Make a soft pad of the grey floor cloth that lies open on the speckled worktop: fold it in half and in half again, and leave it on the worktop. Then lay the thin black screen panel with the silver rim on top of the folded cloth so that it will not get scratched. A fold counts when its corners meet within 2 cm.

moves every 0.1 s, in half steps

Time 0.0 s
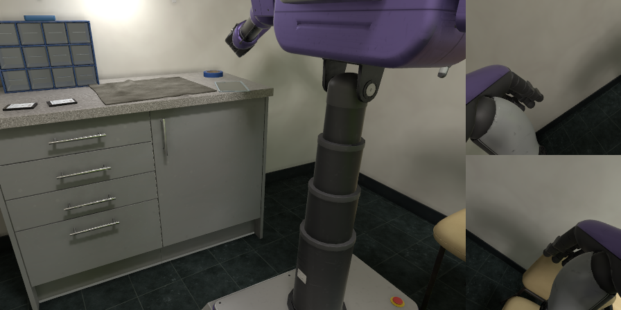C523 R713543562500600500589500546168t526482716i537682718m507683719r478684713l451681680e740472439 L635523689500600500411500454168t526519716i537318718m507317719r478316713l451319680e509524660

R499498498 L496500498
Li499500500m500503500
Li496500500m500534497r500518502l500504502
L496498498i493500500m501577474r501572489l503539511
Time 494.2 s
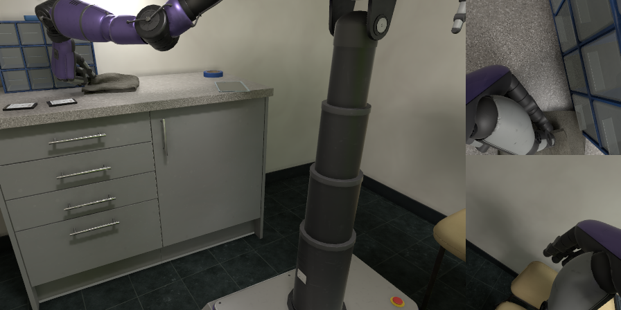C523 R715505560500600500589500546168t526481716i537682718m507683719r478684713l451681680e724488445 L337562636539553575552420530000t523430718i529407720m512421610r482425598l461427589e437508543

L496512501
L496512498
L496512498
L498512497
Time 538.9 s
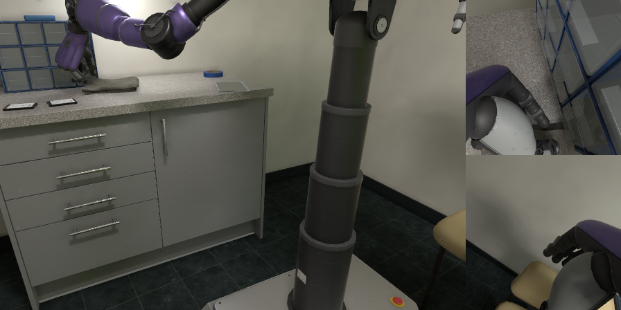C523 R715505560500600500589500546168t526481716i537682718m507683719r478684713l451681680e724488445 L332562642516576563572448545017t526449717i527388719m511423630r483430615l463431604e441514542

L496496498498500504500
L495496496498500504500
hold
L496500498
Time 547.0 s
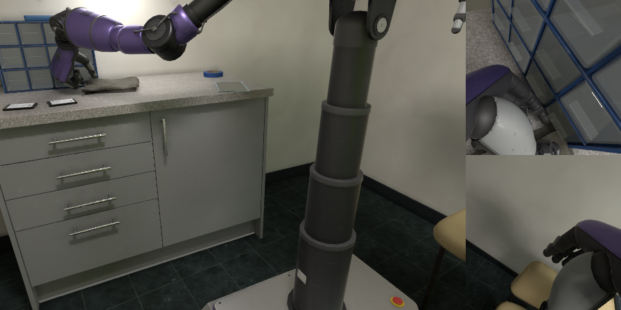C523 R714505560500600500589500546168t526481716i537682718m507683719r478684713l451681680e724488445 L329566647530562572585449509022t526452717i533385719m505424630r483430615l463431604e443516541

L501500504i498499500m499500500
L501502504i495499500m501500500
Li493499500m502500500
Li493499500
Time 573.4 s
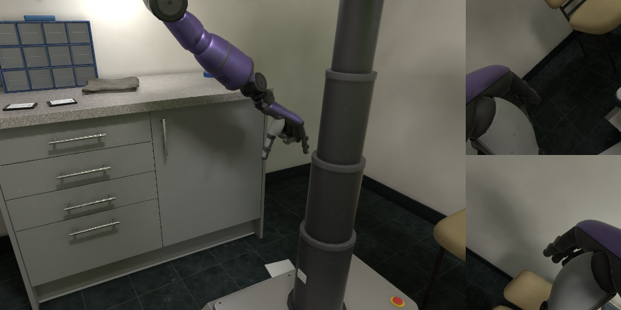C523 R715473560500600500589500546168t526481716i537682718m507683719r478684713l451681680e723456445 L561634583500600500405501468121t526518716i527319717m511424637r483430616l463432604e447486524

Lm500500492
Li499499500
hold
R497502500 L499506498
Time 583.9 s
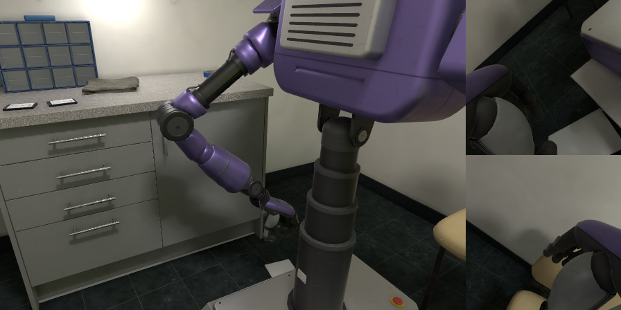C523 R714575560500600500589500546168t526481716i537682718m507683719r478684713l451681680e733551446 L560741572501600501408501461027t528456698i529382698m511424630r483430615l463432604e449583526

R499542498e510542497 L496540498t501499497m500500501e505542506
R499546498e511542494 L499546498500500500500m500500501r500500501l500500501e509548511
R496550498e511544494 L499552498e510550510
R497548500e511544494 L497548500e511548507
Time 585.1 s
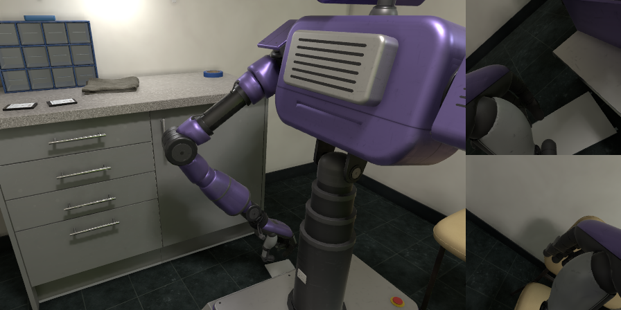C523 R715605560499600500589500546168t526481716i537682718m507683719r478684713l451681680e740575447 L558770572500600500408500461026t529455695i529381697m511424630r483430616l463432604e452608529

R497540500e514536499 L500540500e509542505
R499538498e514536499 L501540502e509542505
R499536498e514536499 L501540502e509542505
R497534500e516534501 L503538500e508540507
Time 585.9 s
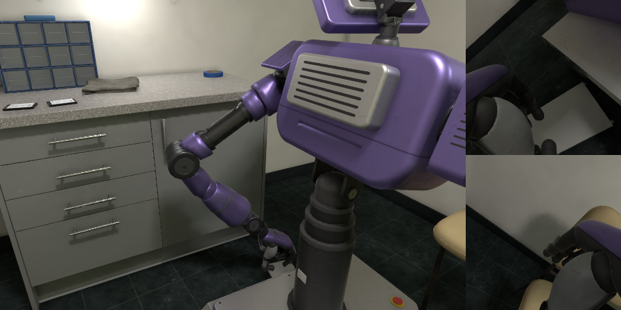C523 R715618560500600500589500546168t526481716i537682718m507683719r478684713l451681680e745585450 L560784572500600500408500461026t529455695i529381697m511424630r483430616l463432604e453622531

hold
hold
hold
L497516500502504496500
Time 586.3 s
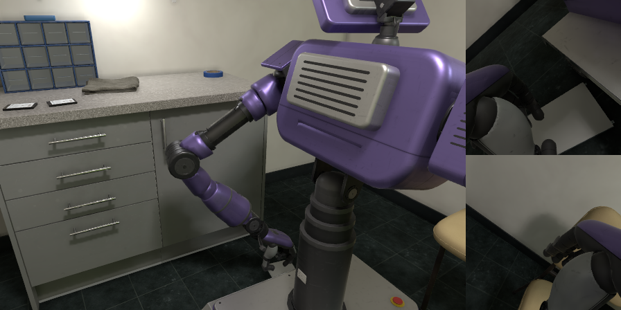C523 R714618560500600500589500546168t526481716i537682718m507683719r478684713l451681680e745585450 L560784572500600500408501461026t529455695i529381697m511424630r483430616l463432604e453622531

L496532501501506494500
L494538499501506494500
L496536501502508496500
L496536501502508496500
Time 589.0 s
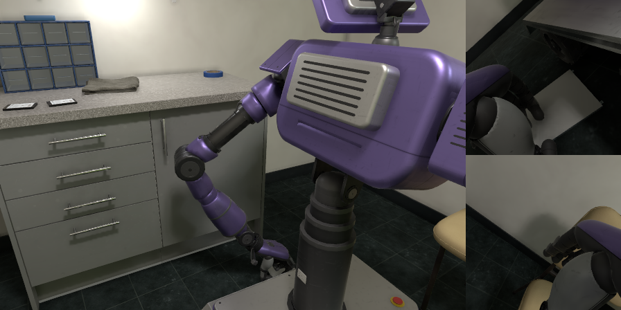C523 R714618560500600500589500546168t526481716i537682718m507683719r478684713l451681680e745585450 L559801573507600503405508470026t529455695i529381697m511424630r483430616l463432604e458631546

L500502500
L500502500
hold
L500502500
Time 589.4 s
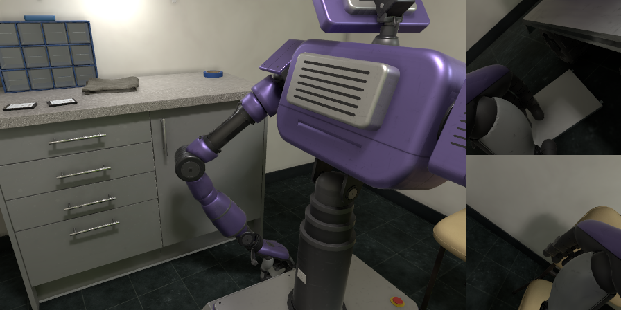C523 R714618560500600500589500546168t526481716i537682718m507683719r478684713l451681680e745585450 L559802573507600502405508470026t529455695i529381697m511424630r483430616l463432604e458632546

hold
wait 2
L500500500
L500502500502498496500
L499504498501498494500
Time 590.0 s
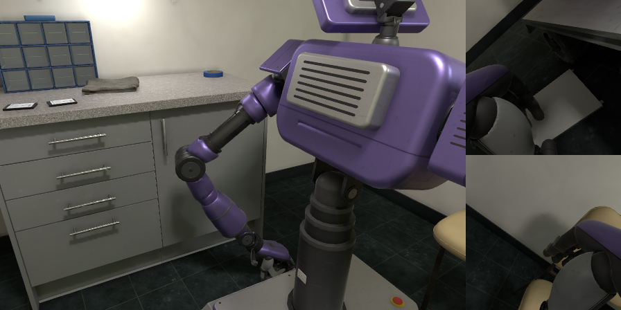C523 R715618560500600500589500546168t526481716i537682718m507683719r478684713l451681680e745585450 L559802573508600503405509469026t529455695i529381697m511424630r483430616l463432604e459632545

L497504500
L501502502
L500502500
L499504498
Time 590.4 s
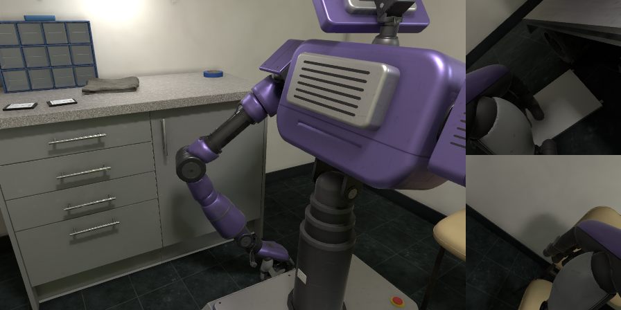C523 R715618560500600500589500546168t526481716i537682718m507683719r478684713l451681680e745585450 L559803573510599503406510469026t529455695i529381697m511424630r483430616l463432604e459633546

L500504500
Li500501500
L503502500t500496500i500504500m500500497r500500497l501500498
L504502502t500493499i500506498m500501494r500500495l501499495
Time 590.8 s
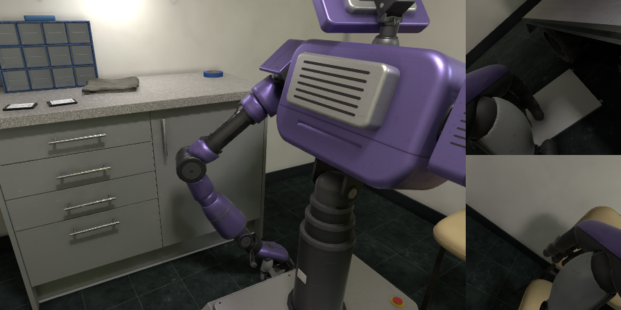C523 R714618560500600500589500546168t526481716i537682718m507683719r478684713l451681680e745585450 L560804573510599503406510469025t529454695i529383697m511424629r483430615l463432604e459633546

L504502502t500490498i501509498r500500495
L503502500t501492498i501508498m500500494r500500495l501499496
L504500502t501492498i501507499m500500494r500499495l501499496
L504502502m500500494r500499495l501499496
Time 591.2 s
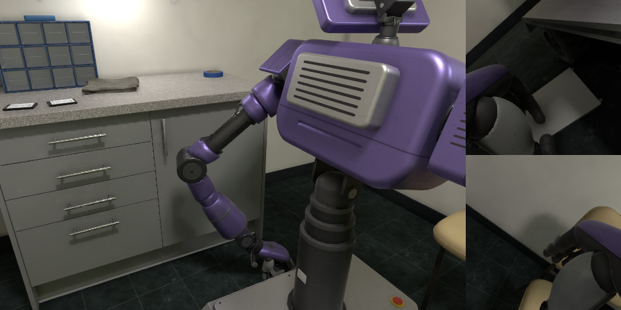C523 R714618560500600500589500546168t526481716i537682718m507683719r478684713l451681680e745585450 L560804573510600503406510469010t530444693i530392695m511424621r483430608l463430597e460634546

L506502501t501494499i501505499m500500495r500499495l500499496
L506504501t500494500i500505500m500500495r499499495l500499496
L504506502t500496500i500503501m500500495r499499495l500499496
Lm500499496r499499496l500499496
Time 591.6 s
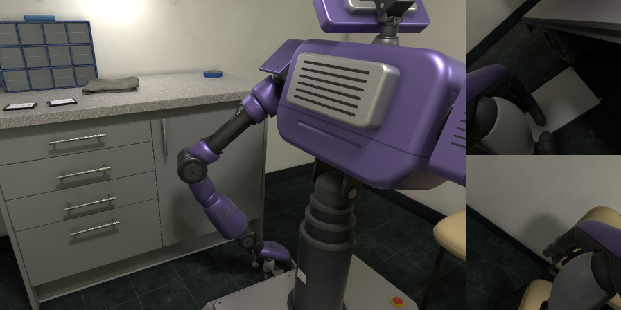C523 R715618560500600500589500546168t526481716i537682718m507683719r478684713l451681680e745585450 L561804573510599503406510469003t530440694i531398693m511425614r483429602l462429592e460634546

Lt500499501i500499503m500498497r500498497l500499497
Li499498503m500498498l500499498
Lt500500501i499497504m500498500r499497500l501500501
Lt500501500i499496503m500500503r499499502l501501503
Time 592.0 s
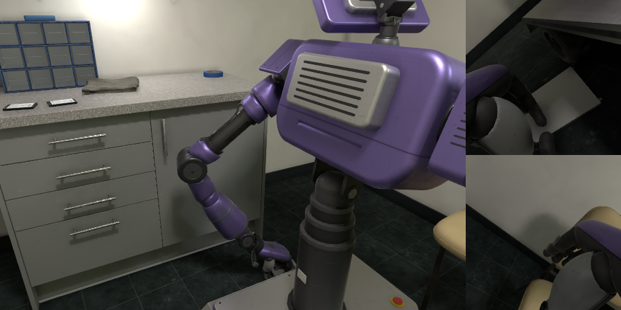C523 R714618560500600500589500546168t526481716i537682718m507683719r478684713l451681680e745585450 L561804573510599503406510469004t530440695i531399694m511422611r483427599l462427590e460634546

Li499495503m500501506r500500505l501502505
Lt499499500i499497503m500501507r500502506l501502505
L500492500t499505501i498492504m500501507r500502506l501502505
L500478500t499506501i498489504m500499508r500500507l500501506
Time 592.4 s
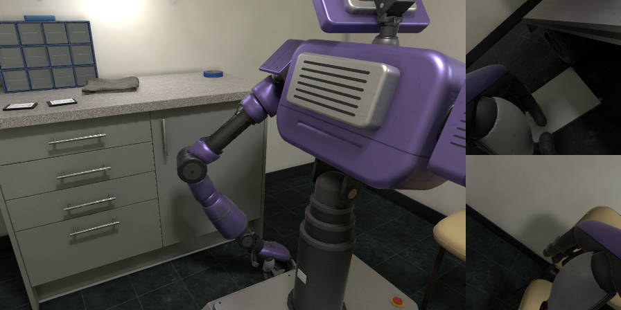C523 R714618560500600500589500546168t526481716i537682718m507683719r478684713l451681680e745585450 L561803573510599503406510469005t529441695i531396697m511424619r483428606l462430596e460634546

L507470502t500509501i498488502m500499507r500499506l500500506
L516468508500502503500t500510500i499490500m500498506r500500504
L528470514499504506500m500500504r500501503l501500503
L535474516499502506500m500500503r500501502
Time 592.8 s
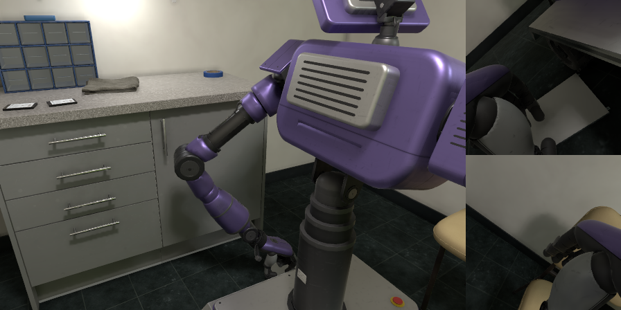C523 R715618560500600500589500546168t526481716i537682718m507683719r478684713l451681680e745585450 L565797575507600502405507470025t529453695i529382698m511422627r483428613l462430602e458631546

L538476516499502506500m500501502r500501502l501501502
L536476517499504506500m500501502r500501502
L536476517498504504500
L532478515500502503500
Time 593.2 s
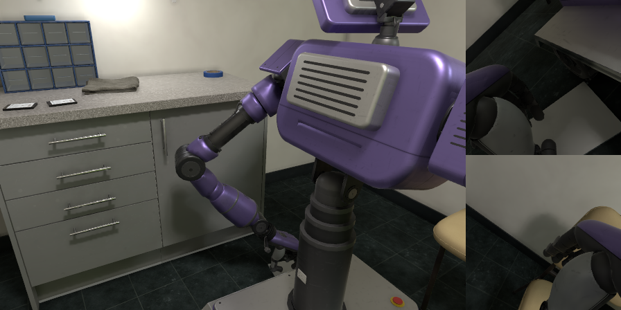C523 R714618560500600500589500546168t526481716i537682718m507683719r478684713l451681680e745585450 L572792579502600501404502472026t529454695i529381698m511424629r483429615l463431604e458632549

L524484512500500503500
L511492504500500500500
hold
hold
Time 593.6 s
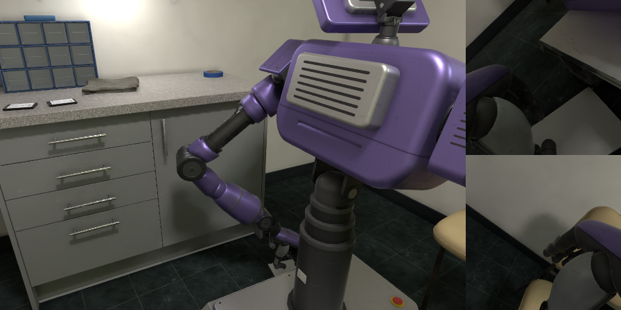C523 R714618560500600500589500546168t526481716i537682718m507683719r478684713l451681680e745585450 L576790580500600501404500472026t529454695i529381698m511424630r483429615l463431604e459633550

hold
hold
L500500500
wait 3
Lt500504506i500494507m499500507
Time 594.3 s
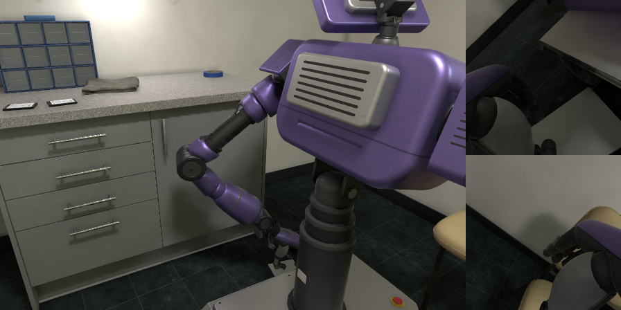C523 R715618560500600500589500546168t526481716i537682718m507683719r478684713l451681680e745585450 L576790580501600501404501472026t529454695i529381698m511424630r483429615l463431604e459633550

Lt499521518i497473519m498498533
Lt498545522i506452521m496463572
Lt498553514i509454512m497406578
Lt499541502i508471501m499411550
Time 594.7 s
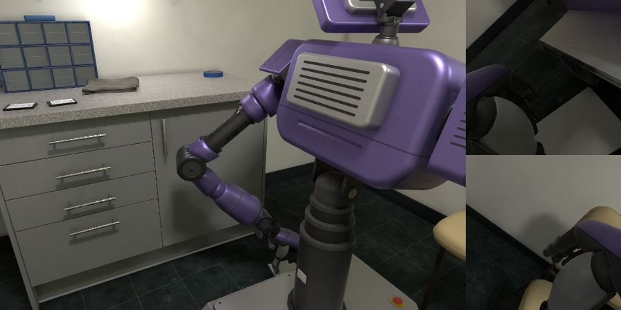C523 R714618560500600500589500546168t526481716i537682718m507683719r478684713l451681680e745585450 L576790580501600501404501472113t527498719i533332721m507385706r483429615l463431604e459633550

Li508489498m504443513
L500498500t500508498i506493498m504474500
hold
hold
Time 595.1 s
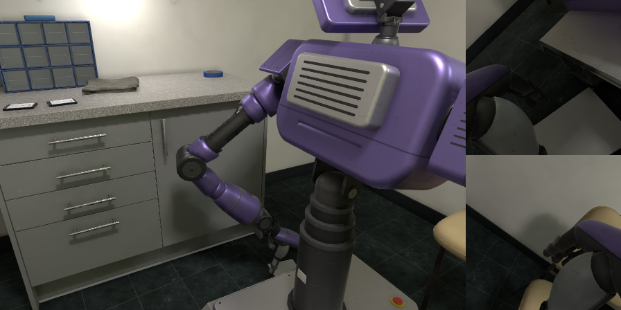C523 R714618560500600500589500546168t526481716i537682718m507683719r478684713l451681680e745585450 L576790580501600501404501472168t526519716i542318718m511319720r483429615l463431604e459633550

L500512500t500495502i500508501m500504500
L500524500t500490501m500510499
L500528500t500491501i500507500m500504499
L500526500m500504500
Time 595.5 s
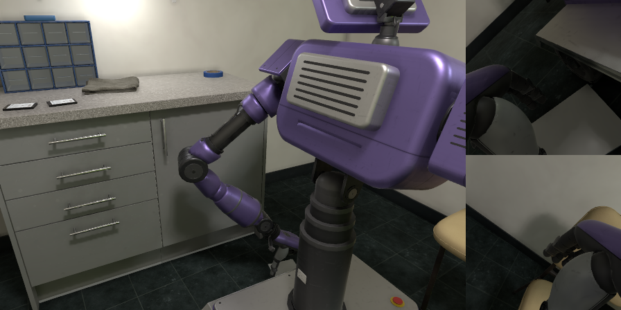C523 R714618560500600500589500546168t526481716i537682718m507683719r478684713l451681680e745585450 L576794580501600501404501472157t527509718i541327719m511325719r483429615l463431604e461636550

L500524500t500497500i500502500
L500522500t499500500i500499500
L500512500t500501500i500499500
hold
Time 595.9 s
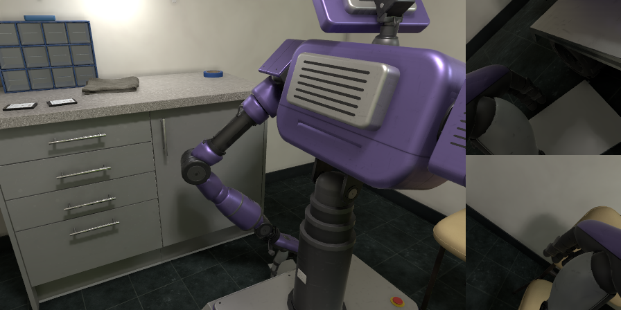C523 R714618560500600500589500546168t526481716i537682718m507683719r478684713l451681680e745585450 L576799580501600501404501472155t526508718i542327719m511327719r483429615l463431604e463638551

L497502500498500501500t500501500
hold
hold
Lt500495500i500505500m500504500
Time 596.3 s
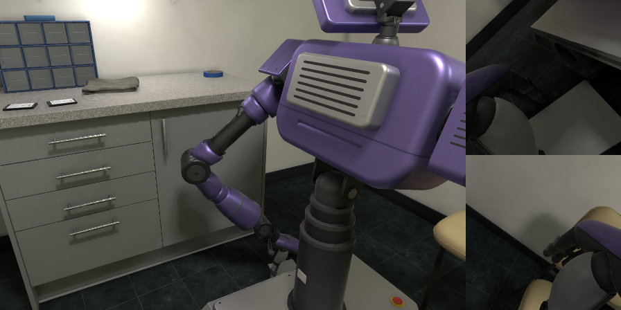C523 R714618560500600500589500546168t526481716i537682718m507683719r478684713l451681680e745585450 L576799580502600501404502472156t526509718i542327719m511327719r483429615l463431604e463638552

Lt500488500i500513500m500512500
Lt500487500i500513500
L499504498t500486500i500511500m500513500
Lt500499500m500505500
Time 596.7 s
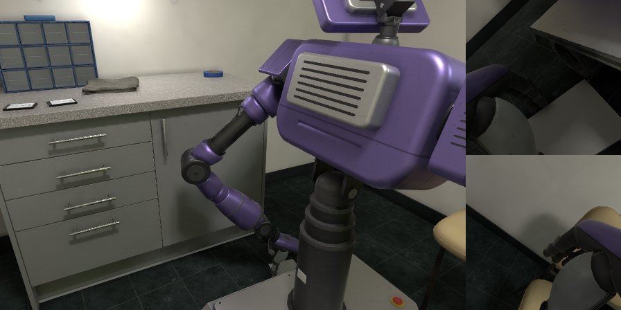C523 R714618560500600500589500546168t526481716i537682718m507683719r478684713l451681680e745585450 L576799580501600500404501472136t526500717i541341719m511335719r483429615l463431604e463638552

L497504500i500501500m500505500
L497502500m500506501
hold
Lm500505500
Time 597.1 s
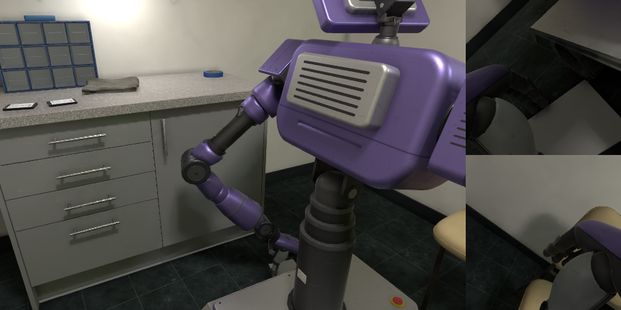C523 R714618560500600500589500546168t526481716i537682718m507683719r478684713l451681680e745585450 L576799580501600501404501472135t526501717i541342719m511339719r483429615l463431604e463638552

Lm500505500
Lt500496501i500502500m500501500
Lt500493501i500504500r500500498l501500499
Lt500492501m500501500r500500495l501500496
L497504500m500502500r500500495
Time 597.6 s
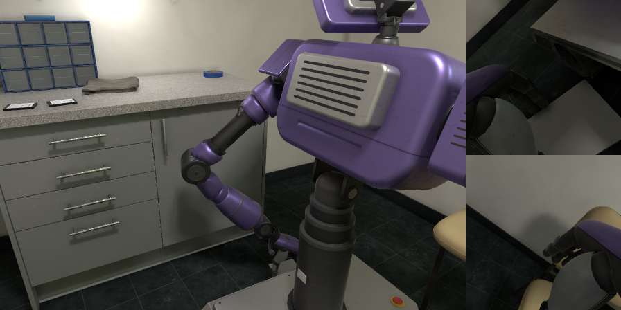C523 R714618560500600500589500546168t526481716i537682718m507683719r478684713l451681680e745585450 L576799580501600500404501472132t526499718i542343719m511340719r483429613l463431602e463638552

Lt500493501i500504501r500500495l501499496
L497502500r500499495l500499496
hold
Lr499498497l500499497
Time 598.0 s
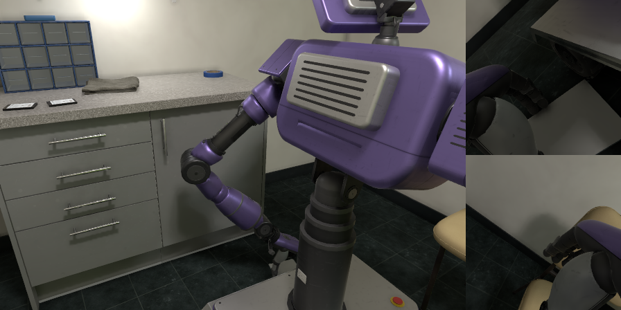C523 R714618560500600500589500546168t526481716i537682718m507683719r478684713l451681680e745585450 L576798580501600500404501472130t526498718i542343720m511341719r483429607l463430597e463638552

hold
hold
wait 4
L505500506500494500500
L513500513500490500500
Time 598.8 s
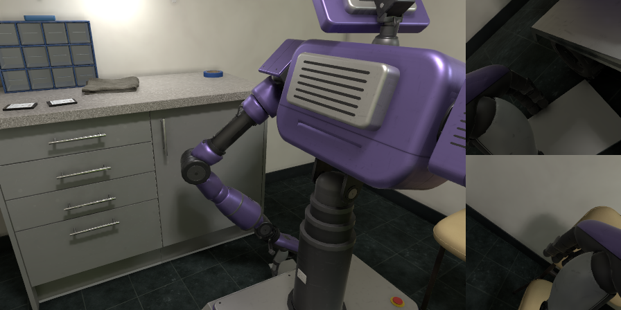C523 R714618560500600500589500546168t526481716i537682718m507683719r478684713l451681680e745585450 L576798581501600500404501470130t526498718i542343720m511341719r482428605l462429595e463638551

L517500515501488502500
L518500517501488502500
L519500515501488502500
L524502514503488500500
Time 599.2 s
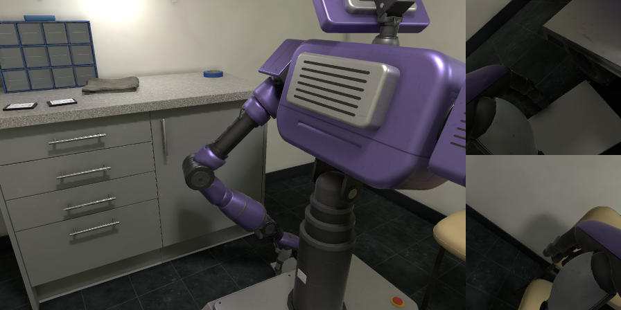C523 R714618560500600500589500546168t526481716i537682718m507683719r478684713l451681680e745585450 L580798584501600499407500462128t525497718i542344720m511342719r482428605l462429595e467641544

L527502512503490500500
L527502509503492500500
L527500509503492500500
L526502508503492500500
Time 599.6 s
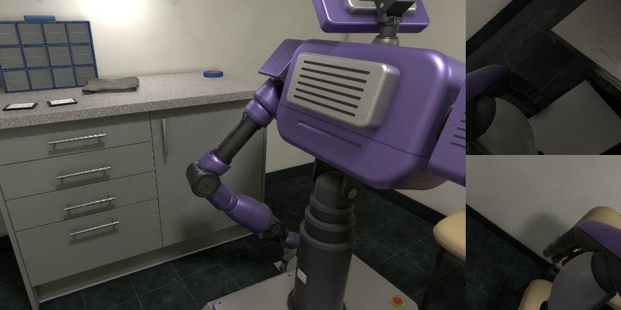C523 R714618560500600500589500546168t526481716i537682718m507683719r478684713l451681680e745585450 L586798586501600500410500456128t525497718i542344720m511342719r482428605l462429595e473645537

L516502505
Lr500499499l501500499
L500502500t501494500
Lt501493500m500501500r500499498l501500498
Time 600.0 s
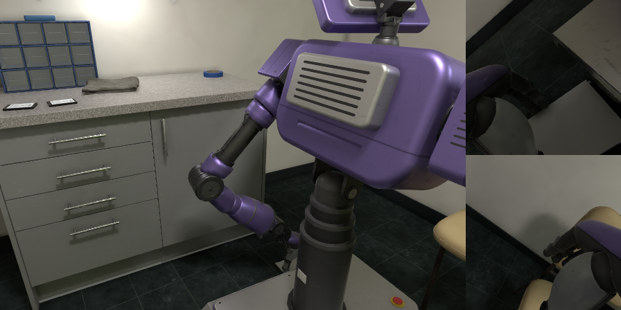C523 R714618560500600500589500546168t526481716i537682718m507683719r478684713l451681680e745585450 L589798587500600500411500454128t525497718i542344720m511342719r483427605l462429595e475646534

L500498500500500500500t501492500i499503500m500502500r500499497l500499497
Lt501491501i499504500m500503500r500499496l500499497
Lm500503500
Lt501493500m500504500r499499497l501499498
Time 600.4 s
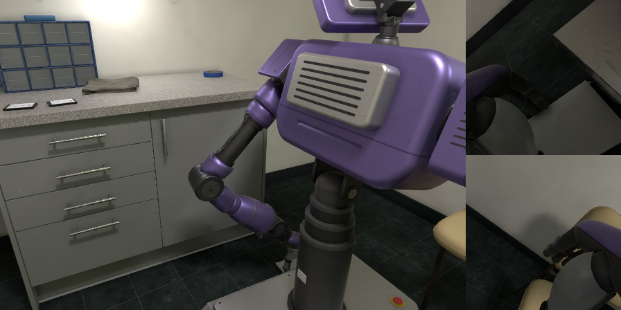C523 R715618560500600500589500546168t526481716i537682718m507683719r478684713l451681680e745585450 L589798587500600500411500454120t526491718i541347720m511344719r483426601l462428592e475646534

Ll500499498
Lt501497500i500499500m500501500r500500501l501500501
L497502500t500507500i500494500m500494500r500500506l502503507
Lt500513500i501489500m500490500r501506510l502504511
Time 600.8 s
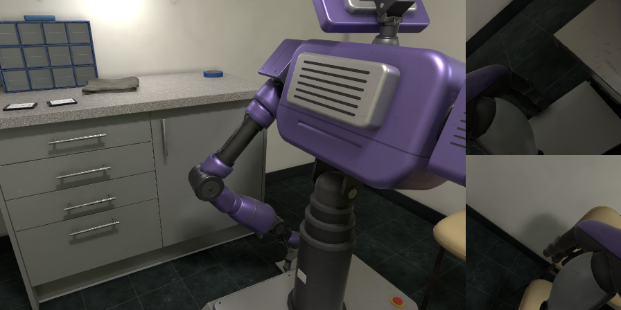C523 R714618560500600500589500546168t526481716i537682718m507683719r478684713l451681680e745585450 L589798587500600500411500454116t526488718i541345720m511345719r483426602l462429593e475646534

Lt500514499i500490499m500490500r501503512l500502506
Lt500512499i500495500l499501503
Lt500508499r499499506l500500503
hold
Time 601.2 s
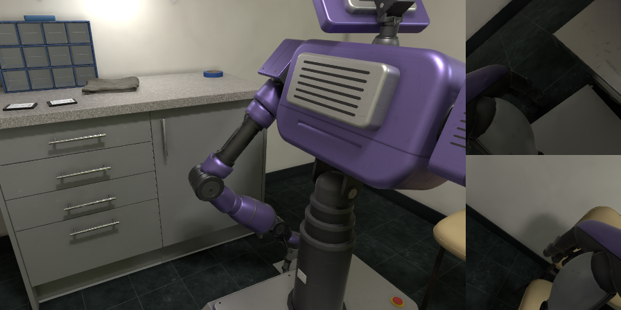C523 R714618560500600500589500546168t526481716i537682718m507683719r478684713l451681680e745585450 L589798587500600500411500454140t526502717i541336720m511336719r483430614l462431601e475647534

Lt500506500i500497500m500497500l501500503
Lt500509499i500494499m500494500l501500502
Lt500506500i500497500m500497500
L498496501t500507499i500495500m500495500
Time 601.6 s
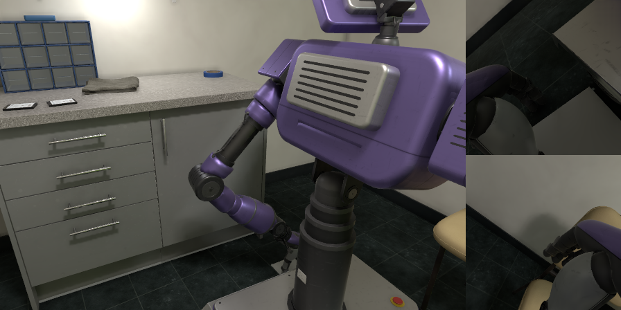C523 R714618560500600500589500546168t526481716i537682718m507683719r478684713l451681680e745585450 L589798587500600500411500454153t526510717i541331719m511331719r482430616l463431604e475646534

L498490501
L500478500t500502500
L500464500t500497501
L496450505t500495501
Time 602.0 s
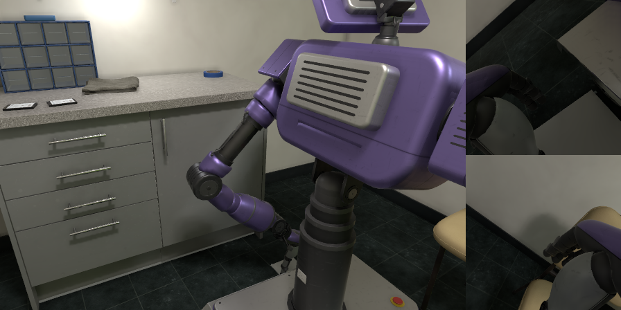C523 R714618560500600500589500546168t526481716i537682718m507683719r478684713l451681680e745585450 L588793587500600500411500454159t526513717i541328719m511328719r482430616l463431604e473644532

L494440515
L494456512
hold
hold
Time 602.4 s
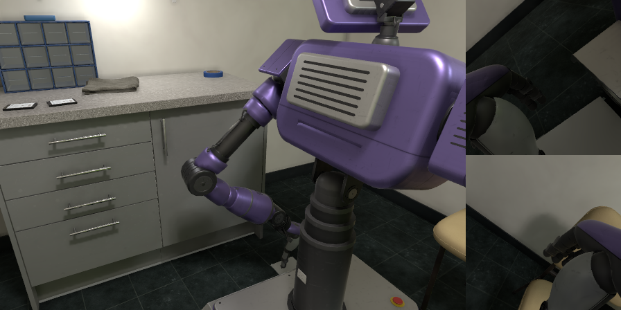C523 R714618560500600500589500546168t526481716i537682718m507683719r478684713l451681680e745585450 L587785589500600500411500454155t526509718i541328719m511328719r482430616l463431604e468640533

hold
L498498501
Li499499500m500506500
Lt500503500i494495500m498533491
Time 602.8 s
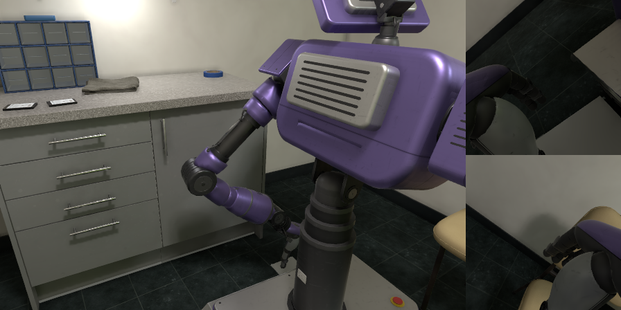C523 R714618560500600500589500546168t526481716i537682718m507683719r478684713l451681680e745585450 L587785589500600500411500454155t526509718i541327719m511329719r482430616l463431604e468640533

Lt500507499i489492499m497576462
Lt500508499i488493498m499580431
Lt500506499i491496498m502551429
Li496499499m502519459
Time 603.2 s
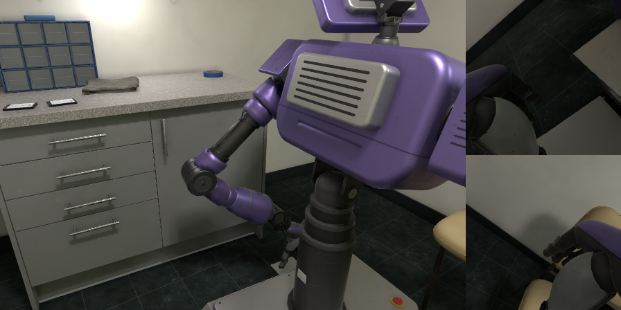C523 R714618560500600500589500546168t526481716i537682718m507683719r478684713l451681680e745585450 L587785589500600500411500454122t526518716i528321719m509418651r482430616l463431604e468640533

Lm501505486
Lm501503491
hold
hold
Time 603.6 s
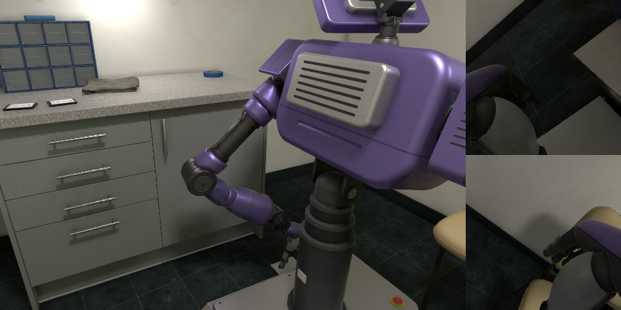C523 R714618560500600500589500546168t526481716i537682718m507683719r478684713l451681680e745585450 L587785589500600500411500454120t526518716i527322719m511424633r482430616l463431604e468640533

L498498504500488500500t500497501i499504501m500500499
L496498508498478501500t500489502i499513501
L497498510498474501500t500489501i500511500
L496500511500474503500t500488500i500507499
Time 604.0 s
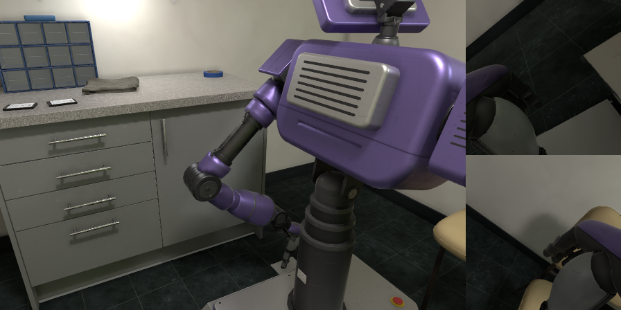C523 R715618560500600500589500546168t526481716i537682718m507683719r478684713l451681680e745585450 L587785590500600499417499445106t526511718i526333721m511424630r482430616l463431604e474642522

L495500509499476506500t500490499i500507499e556518429
L496498508498474504500t500489500i500511500e550516441
L497498510500474503500t500487500i500511500e550514446
L496498511501474504500t500487500i500511500e552514450
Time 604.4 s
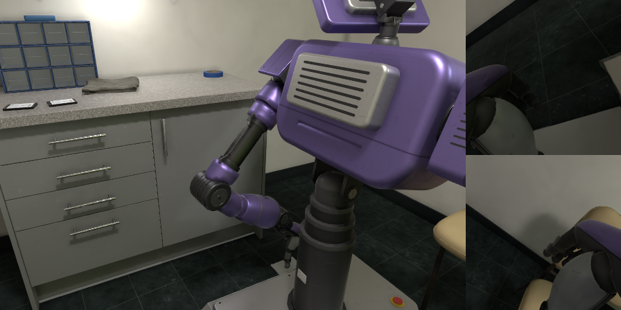C523 R714618560500600500589500546168t526481716i537682718m507683719r478684713l451681680e745585450 L586785592499600495431496428084t526495718i526346720m511424630r482430616l463431604e482644510

L497498512501474504500t500488500i500511500e551514455
L495498509499476506500t500489500i500511500e551516461
L495498509501476504500t500489500i500511500e549516465
L497498510500476503500t500490500i500512500e546516472
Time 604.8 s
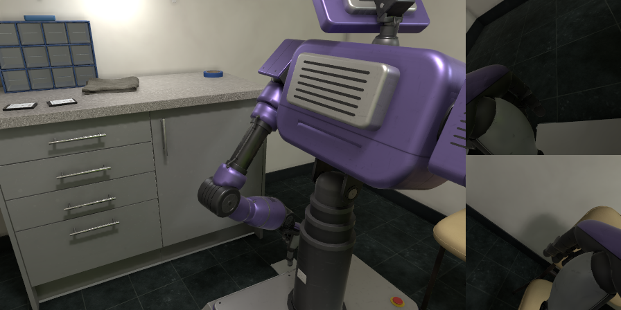C523 R715618560500600500589500546168t526481716i537682718m507683719r478684713l451681680e745585450 L584784595498600493447493415061t526479718i526360720m511424630r482430616l463431604e490645502

L499498511500476503500t500490500i500512494e547516476
L496498511499476506500t500491499i501513486e544516481
L495498509499476506500t500490494i502512480e539516488
L497498510500478503500t500491489i501504491e532516493
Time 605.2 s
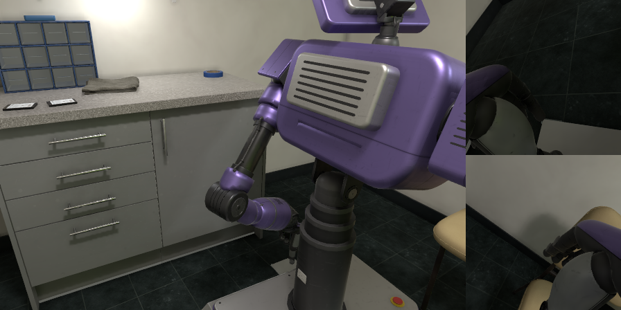C523 R715618560500600500589500546168t526481716i537682718m507683719r478684713l451681680e745585450 L583784597498600491465490407039t526467716i527378705m511424630r482430616l463431604e496647498

L499498506500486503500t501493487i501503493e524512499
Lt500498494
Lt501497494
Lt501495491
